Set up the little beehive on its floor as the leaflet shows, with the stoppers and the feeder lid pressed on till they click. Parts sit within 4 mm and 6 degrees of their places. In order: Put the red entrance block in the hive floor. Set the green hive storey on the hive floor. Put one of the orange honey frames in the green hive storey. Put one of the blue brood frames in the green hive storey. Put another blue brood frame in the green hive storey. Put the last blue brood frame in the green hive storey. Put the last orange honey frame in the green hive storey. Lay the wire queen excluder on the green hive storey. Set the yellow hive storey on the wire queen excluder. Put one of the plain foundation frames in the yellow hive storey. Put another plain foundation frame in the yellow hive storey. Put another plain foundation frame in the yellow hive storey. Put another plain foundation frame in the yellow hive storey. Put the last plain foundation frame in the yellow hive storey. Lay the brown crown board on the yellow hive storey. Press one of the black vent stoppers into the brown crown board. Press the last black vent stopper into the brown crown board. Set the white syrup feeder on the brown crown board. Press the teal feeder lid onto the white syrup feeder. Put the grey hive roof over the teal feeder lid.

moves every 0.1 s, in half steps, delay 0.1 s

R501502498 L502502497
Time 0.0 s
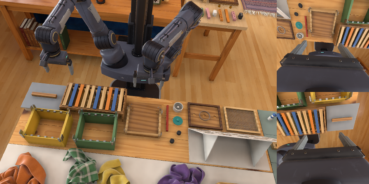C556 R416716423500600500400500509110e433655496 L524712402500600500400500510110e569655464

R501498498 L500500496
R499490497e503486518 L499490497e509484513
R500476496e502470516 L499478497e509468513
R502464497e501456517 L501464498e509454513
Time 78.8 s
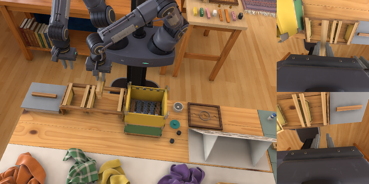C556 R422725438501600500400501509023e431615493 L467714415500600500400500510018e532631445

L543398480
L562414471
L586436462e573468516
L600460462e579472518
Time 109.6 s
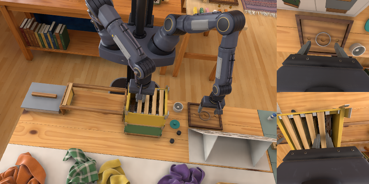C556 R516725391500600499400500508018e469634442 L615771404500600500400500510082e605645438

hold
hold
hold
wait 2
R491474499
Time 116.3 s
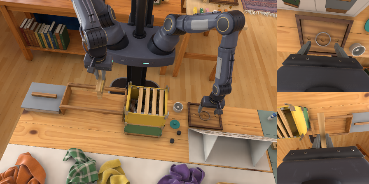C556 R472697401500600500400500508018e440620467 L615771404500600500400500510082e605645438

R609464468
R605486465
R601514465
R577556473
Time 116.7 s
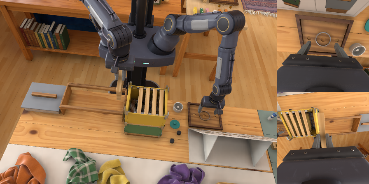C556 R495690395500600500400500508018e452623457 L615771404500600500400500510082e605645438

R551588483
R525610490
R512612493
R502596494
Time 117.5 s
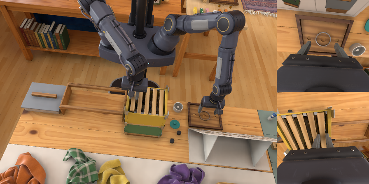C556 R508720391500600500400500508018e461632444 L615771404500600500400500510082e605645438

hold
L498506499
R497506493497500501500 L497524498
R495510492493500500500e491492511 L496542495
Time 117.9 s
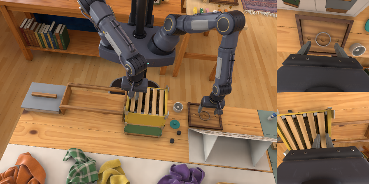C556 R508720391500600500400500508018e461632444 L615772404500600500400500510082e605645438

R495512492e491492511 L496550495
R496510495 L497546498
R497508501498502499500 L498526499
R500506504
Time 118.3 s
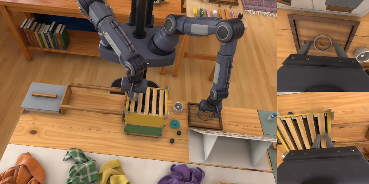C556 R507722390500600497400500508018e460632444 L615781404500600500400500510082e606652434

R500504504503500499500 L498502499
R498506499507498500500
hold
R498504496503500499500
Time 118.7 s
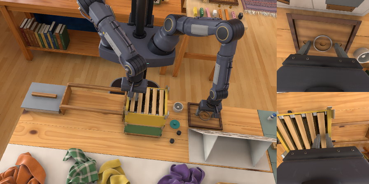C556 R507723391500600499400500508018e460633444 L615781404500600500400500510082e606652434

hold
R498504496500500500515 L499502497500500500471
R498504496500500500505
hold
hold
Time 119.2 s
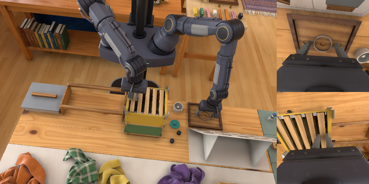C556 R507723391500600499400500508018e461633443 L615781404500600500400500510082e607652434

hold
hold
hold
hold
R488480500 L497472498
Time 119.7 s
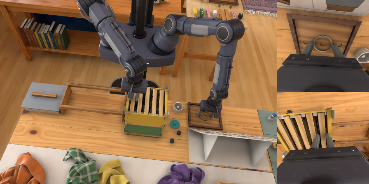C556 R507723391500600499400500509023e461633443 L615781404500600500400500510064e607652434

R475458505500504500519 L498438496
R445458515500518500500 L499404494
R418482524500532500500 L501390498
R396510526500540500500 L501386498
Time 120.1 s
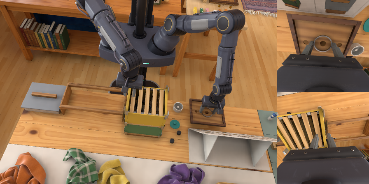C556 R500716394500600499401500517037e457629448 L615767404500600500400500510064e605644439

R387526525501542498500 L498386499
R384536525501540498500 L492390495
R383536527500540500500 L483386489
R384538525500540500500 L467390488
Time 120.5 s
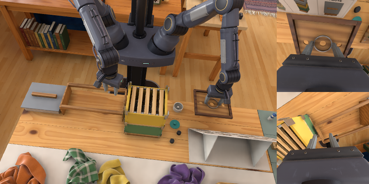C556 R478721399501600499410501544042e447625456 L614744403500600500400500510064e601630452

R386540522502540501500 L448400488
R388542523502542501500 L429414488
R394540525500540500500 L416430486
R391536525500540500500 L403442485
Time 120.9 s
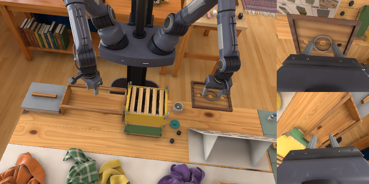C556 R455728405500600499427500568042e439623462 L603723402500600500400500510064e595622462

R388536523500540500500e462498530 L392452483
R389538524500540500500 L390460482
R388538526500538500500 L390462482
R387536527502540501500 L390460479
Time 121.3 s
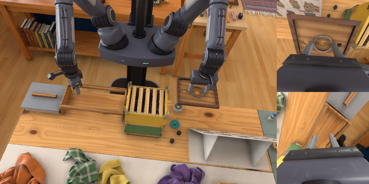C556 R432735410500600499449501586042e431624465 L581713399501600500400501510064e590618465

R385534524502540501500 L389458476
R391538522500540500500 L390460475
R391542522500540500500 L388460478e477500488
R391544525500540500500 L386464481
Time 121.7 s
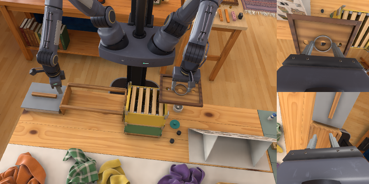C556 R410742416500600499475501597042e425628465 L559704394500600500400500509064e584618461

R391544525500540500500 L387468480
R398554522502538501500 L388480478
R409564520502534501500 L394496477
R443566511499520502500 L411532479
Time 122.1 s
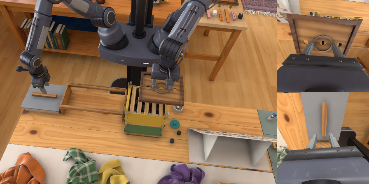C556 R388752421501600500502500600042e417635463 L536699391501600500400501509064e576620454

R475556503499508502500 L434560481
R497534498 L467568488
L490556494
L503534499
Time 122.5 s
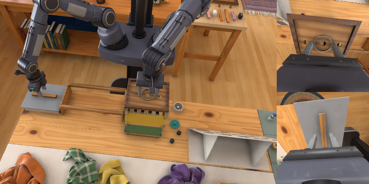C556 R382762422500600500509500600042e411643459 L524709388501600500400500510064e567624445

R501500498
hold
hold
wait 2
L503502495
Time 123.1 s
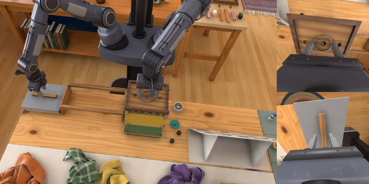C556 R382762422500600500509500600042e411642459 L524712389500600500400500510064e567625444

R504500498
hold
L502502497
hold
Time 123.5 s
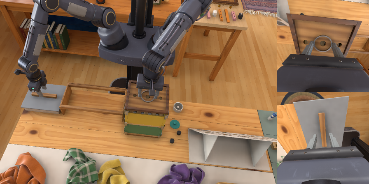C556 R383761422500600500509500600042e412642459 L524712388500600500400500510064e567625444

hold
L503516502
L504530505500498500500
L505538503
L503536499
L504532498
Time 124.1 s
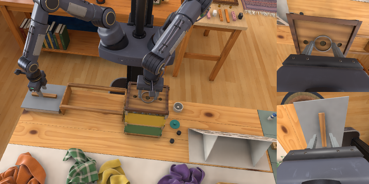C556 R383761422500600500509500600042e412642459 L524716389500600500400500509064e567625443

L502526497500500500514
L502524497502500501512
hold
L502512494
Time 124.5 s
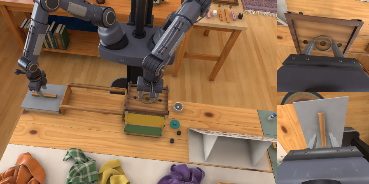C556 R383761423500600500509500600042e412642459 L525720390500600500400500509065e567626442

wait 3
L501504498
hold
hold
L516480489
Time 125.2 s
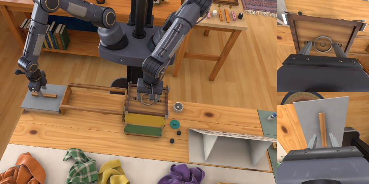C556 R383761422500600500509500600042e412642459 L525721389500600500400500509076e567626442

L534458477502498501466
L561448456507490500500
L580456442516484501500
L591464432521480501500
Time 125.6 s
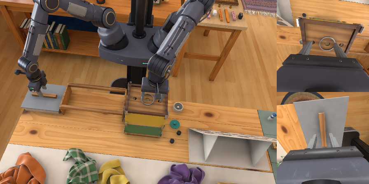C556 R383761423500600500509500600042e412642459 L531714386500600502400500506076e570626443

L594470432521480501500
L592484438522478500500
L592504442522478500500
L581542448517482499500
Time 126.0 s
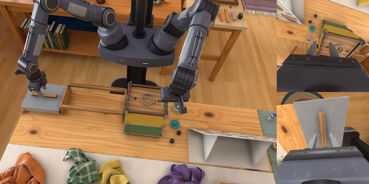C556 R383761422500600500509500600042e412642459 L549707373497599516400499492042e573634435

L562578455510490499500
L539606465
L520618477
L506626490
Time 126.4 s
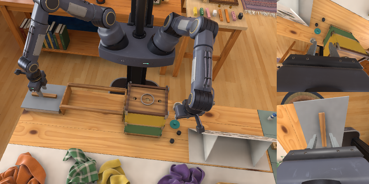C556 R383761422500600500509500600042e412642459 L563720364496597524401500483042e575647424

L503620495
L500620496
L500620493
L498620492
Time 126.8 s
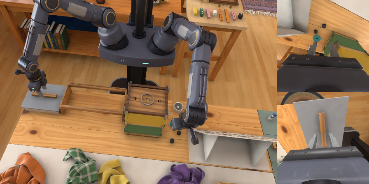C556 R383761422500600500509500600042e412642459 L564744364496597524401500483042e576657418

L500616493
L500596496
L501572498
L501540498
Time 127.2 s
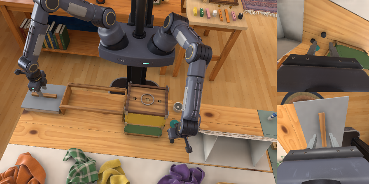C556 R383761422500600500509500600042e412642459 L563767363496597525401500483042e575670413

hold
hold
hold
hold
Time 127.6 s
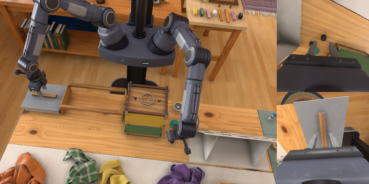C556 R383761422500600500509500600042e412642459 L563771363496597524401500483042e575673412

hold
L500524496
L498544496
L498552496502500501500
L498540492
